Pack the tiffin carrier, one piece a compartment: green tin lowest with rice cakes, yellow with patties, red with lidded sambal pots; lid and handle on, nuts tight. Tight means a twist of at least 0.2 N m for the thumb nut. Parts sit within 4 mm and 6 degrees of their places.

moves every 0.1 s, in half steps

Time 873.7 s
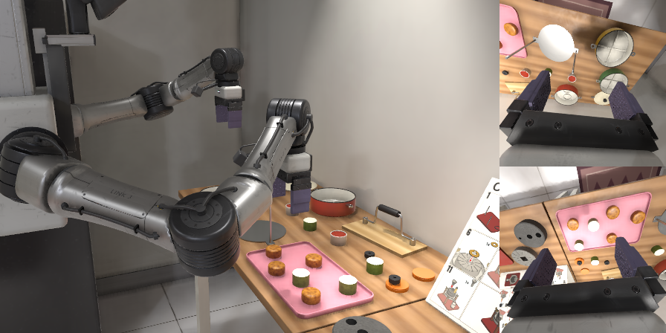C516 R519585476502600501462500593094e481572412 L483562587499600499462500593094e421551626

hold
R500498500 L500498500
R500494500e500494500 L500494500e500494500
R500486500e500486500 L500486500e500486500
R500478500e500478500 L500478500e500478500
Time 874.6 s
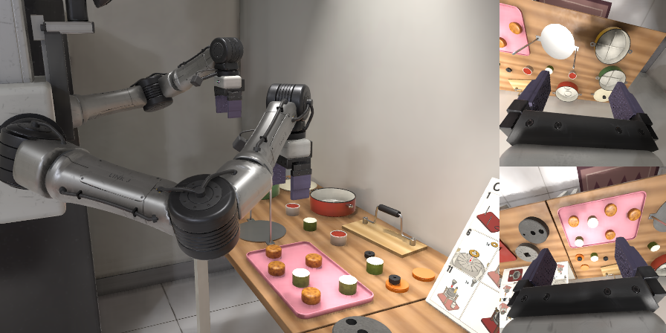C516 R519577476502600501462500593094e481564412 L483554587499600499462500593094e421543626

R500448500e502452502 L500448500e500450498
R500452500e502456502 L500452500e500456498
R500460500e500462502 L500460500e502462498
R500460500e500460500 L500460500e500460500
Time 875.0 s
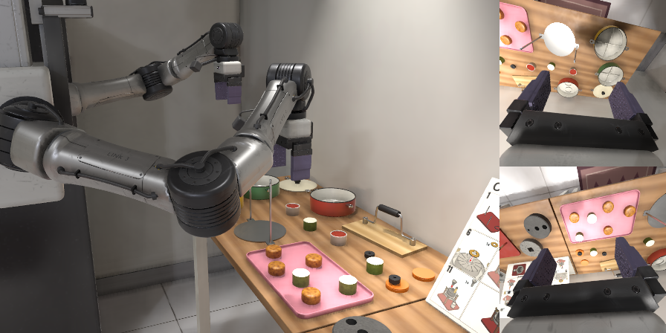C516 R519567476502600501462500593094e482555412 L483544587499600499462500593094e421534626

R500462500e500460500 L500460500e500460500
R502458500e500460500 L500460500e500460500
R500460500e500460500 L500460500e500460500
R500462500e500460500 L500462500e500460500
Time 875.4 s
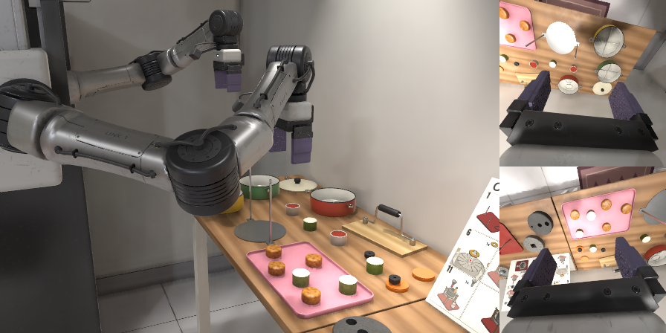C516 R519559476502600501462500593094e482547412 L483536587499600499462500593094e421525626

R500464500e500462500 L500462500e500462500
R500462500e500462500 L500462500e500462500
R500462500e500462500 L500462500e500462500
R500460500e500462500 L500460500e500460500
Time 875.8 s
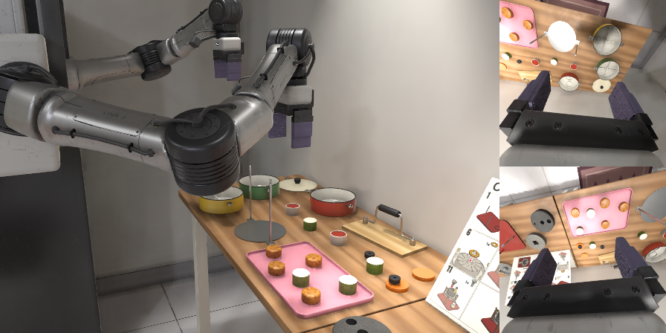C516 R519551476502600501462500593094e482539412 L483528587499600499462500593094e421518626

R500460500e500460500 L500460500e500460500
R500460500e500460500 L500460500e500460500
R500462500e500462500 L500462500e500462500
R500462500e500462500 L500462500e500462500
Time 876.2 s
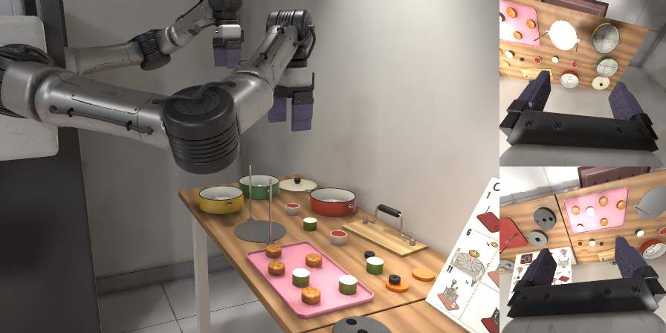C516 R519543476502600501462500593094e482531412 L483520587499600499462500593094e421509626

R500464500e500462500 L500464500e500462500
R500462500e500462500 L500462500e500462500
R500464500e500464500 L500464500e500464500
R500464500e500464500 L500464500e500464500
